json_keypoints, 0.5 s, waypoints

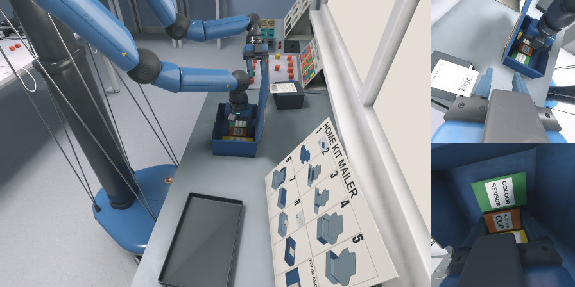R 495 44 18, 0 0 -100, 100 6 0, 77. L 545 256 157, 17 -69 -71, -94 -33 9, 45. Base. Camera 584 -740 675, -17 72 -67, 98 19 -4
{"right": {"points": [495.0, 43.8, 137.8, 446.7, 41.4, 17.8, 543.3, 47.0, 17.9]}, "left": {"points": [524.9, 338.6, 241.8, 514.6, 245.6, 159.8, 576.2, 267.0, 153.9]}, "base": [0.0, 0.0, 0.000]}

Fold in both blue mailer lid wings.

{"right": {"points": [495.4, 34.4, 209.4, 447.1, 33.0, 89.3, 543.7, 38.1, 89.4]}, "left": {"points": [525.0, 338.5, 241.9, 514.7, 245.6, 159.8, 576.3, 267.0, 154.0]}, "base": [0.1, 0.0, 0.000]}
